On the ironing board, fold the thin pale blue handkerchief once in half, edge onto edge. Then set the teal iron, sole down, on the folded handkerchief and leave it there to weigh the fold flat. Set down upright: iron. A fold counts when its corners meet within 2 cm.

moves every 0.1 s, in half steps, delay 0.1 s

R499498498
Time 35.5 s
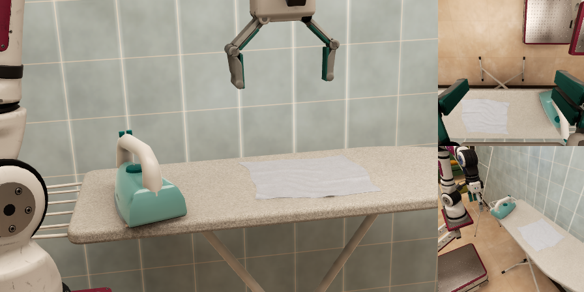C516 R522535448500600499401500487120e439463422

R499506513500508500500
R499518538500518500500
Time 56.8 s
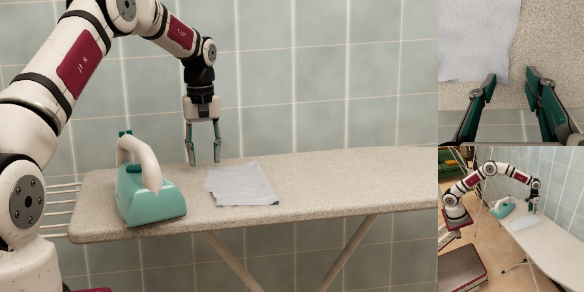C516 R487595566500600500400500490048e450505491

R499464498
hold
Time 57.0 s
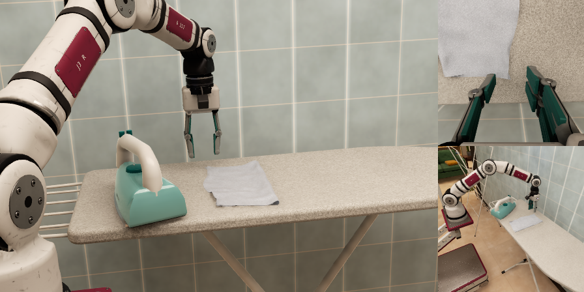C516 R487591566500600500400500491048e450504490

R499498498
hold
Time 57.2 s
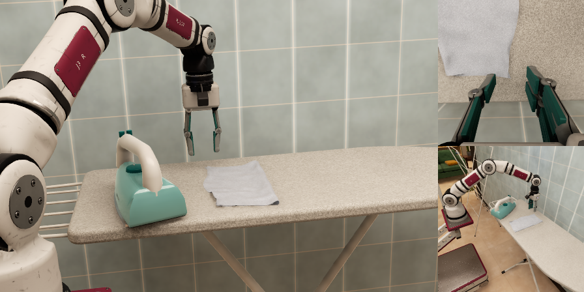C516 R487591566500600500400500491048e450504490

R498492496502500499503
R492476486502496499500
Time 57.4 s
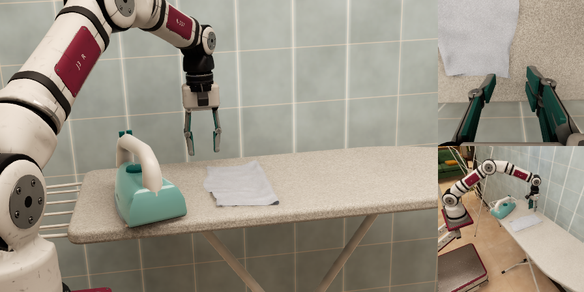C516 R487591566500600500400500491048e450504490

R482456473500492500506
R472434462500490500500
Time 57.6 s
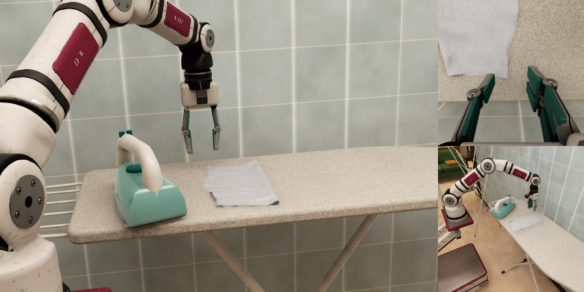C516 R485587563500600500401500488054e448499487

R466420454500488500504
R465412450500486500500
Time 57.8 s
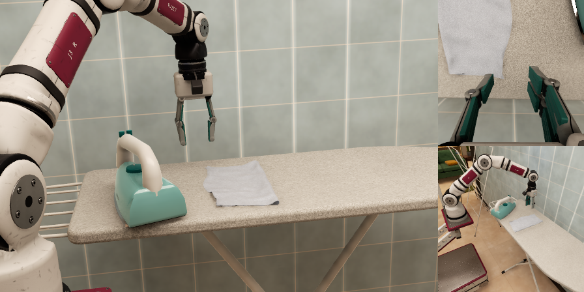C516 R482579558500600501401501483058e446492481

R464414448498486501504
R463418446498486501500
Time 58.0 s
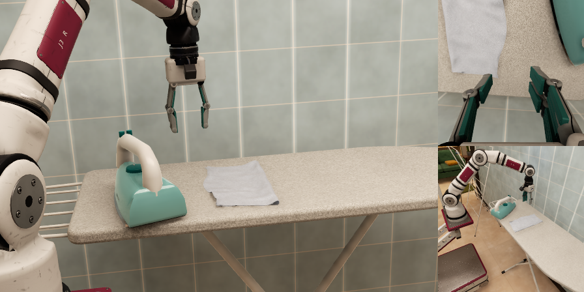C516 R478570553500600501402501478062e443486475

R460424443498486501504
R450448432498486501500
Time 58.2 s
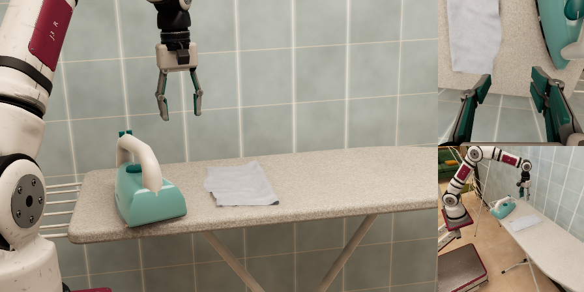C516 R474561547500600500404501473067e440480468

R444474422498486501504
R441490417500486500500
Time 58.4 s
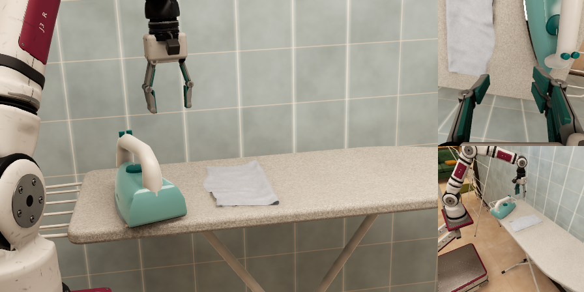C516 R468559539500600500405500468071e437474460

R441496417500486500503
R445498419498486501500
